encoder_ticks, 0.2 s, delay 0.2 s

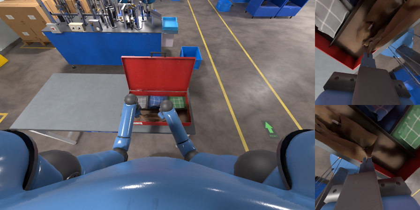R joints -25 5 106 -4 -102 -18, 459 -52 922, 17 1 -99, 67 -73 11, 2. L joints -9 6 106 0 -111 -49, 463 159 927, 1 0 -100, -85 -53 -1, 2. Torso joints 759. Base. Head 0 58. Camera 99 0 1671, 53 0 -85, 0 -100 0
1760,2103,3251,2005,892,1838,2,1951,2119,3250,2048,781,1485,2,759,0,0,2048,2047,2708

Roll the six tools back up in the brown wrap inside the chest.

1762,2126,3225,2008,872,1811,1,1954,2129,3239,2050,779,1460,0,759,0,0,2048,2048,2708
